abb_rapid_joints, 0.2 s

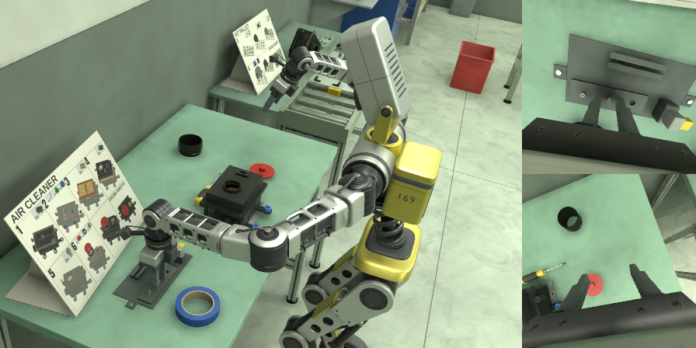R joints 92 61 -69 115 -100 97 56, 461 -266 220, 40 -3 -92, -8 -100 0, 72. L joints 79 67 -86 75 -93 84 9, 466 470 29, -1 0 -100, 2 -100 0, 26. Torso joints 394. Base. Camera -61 1363 1075, 25 -79 -56, -92 -38 11
T_ROB_R: MoveAbsJ [91.7,60.8,-68.9,115.0,-100.0,97.3,56.2], vmax, fine, tool0;
T_ROB_R: g_MoveTo 71.6;
T_ROB_L: MoveAbsJ [78.8,67.2,-85.6,75.0,-92.6,83.6,8.8], vmax, fine, tool0;
T_ROB_L: g_MoveTo 26.5;
Set_torso [393.7];
Set_base [0.0,0.0,0.0];

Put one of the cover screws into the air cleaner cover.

T_ROB_L: MoveAbsJ [78.8,67.6,-85.6,75.6,-92.8,83.1,9.1], vmax, fine, tool0;
T_ROB_L: g_MoveTo 0.4;
Set_base [0.1,0.0,0.0];
